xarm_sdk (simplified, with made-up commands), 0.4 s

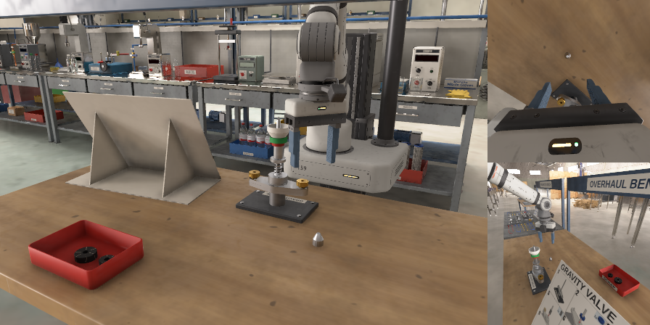R 557 143 177, 0 0 -100, 77 -64 0, 70. Base. Camera 1275 421 420, -81 -50 -31, -52 85 -1
arm.set_servo_cartesian([556.9, 142.6, 176.9, 180.0, 0.3, 50.2])
arm.set_gripper_position(543)
base.move(0.0, 0.0, 0.0)

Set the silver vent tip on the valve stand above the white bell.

arm.set_servo_cartesian([574.8, 165.3, 129.8, 180.1, 0.3, 63.6])
base.move(0.2, 0.0, 0.0)
